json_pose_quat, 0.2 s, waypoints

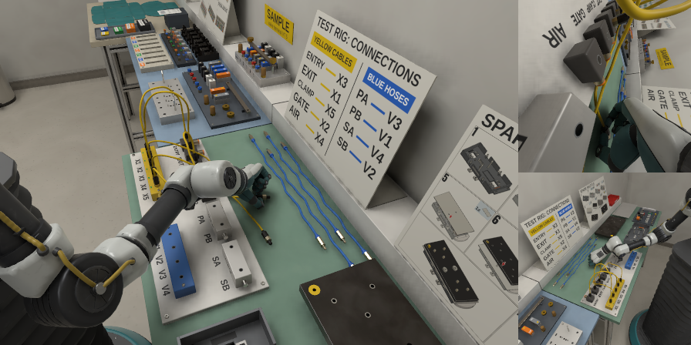R 450 -452 850, 25 -54 -80, 91 41 1, 2, tips 18 34 105, 18 59 107, 7 44 72, -10 41 64, -21 39 58. Base. Camera -166 -668 1480, 72 27 -64, 35 -94 0
{"arm": {"position": [0.450, -0.452, 0.850], "rotation": [0.266, 0.517, 0.796, -0.168], "gripper": 0.002, "thumb": [0.018, 0.034, 0.105], "index": [0.018, 0.059, 0.107], "middle": [0.007, 0.044, 0.072], "ring": [-0.010, 0.041, 0.064], "little": [-0.021, 0.039, 0.058]}, "base": [0.000, 0.000, 0.000]}

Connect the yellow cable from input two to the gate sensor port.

{"arm": {"position": [0.449, -0.452, 0.860], "rotation": [0.265, 0.517, 0.796, -0.169], "gripper": 0.000, "thumb": [0.020, 0.054, 0.094], "index": [0.023, 0.040, 0.096], "middle": [0.007, 0.044, 0.069], "ring": [-0.010, 0.040, 0.060], "little": [-0.020, 0.039, 0.055]}, "base": [0.000, -0.001, 0.001]}
